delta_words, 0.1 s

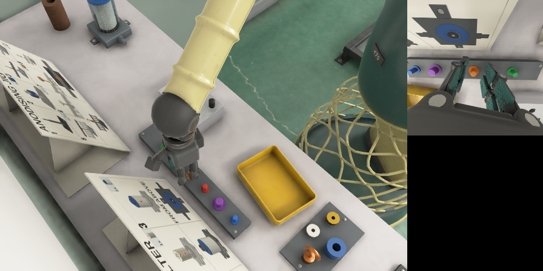R -58 790 373, 0 100 0, -44 0 90, 36. Camera 868, -1 86 51, 100 1 0

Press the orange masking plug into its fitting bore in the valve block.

R down 4
